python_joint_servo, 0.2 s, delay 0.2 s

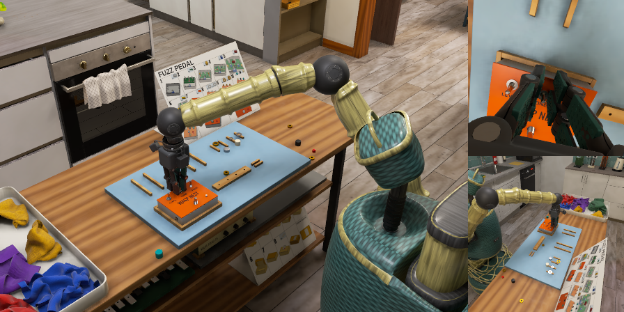R joints 141 -4 57 82 -31 -74 59, 653 251 82, 0 0 -100, 4 -100 0, 15. Torso joints 280. Base. Camera -418 999 1080, 60 -56 -57, -68 -73 0
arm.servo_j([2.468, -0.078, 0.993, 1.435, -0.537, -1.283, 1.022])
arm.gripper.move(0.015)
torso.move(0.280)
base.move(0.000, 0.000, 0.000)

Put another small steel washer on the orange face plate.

arm.gripper.move(0.030)
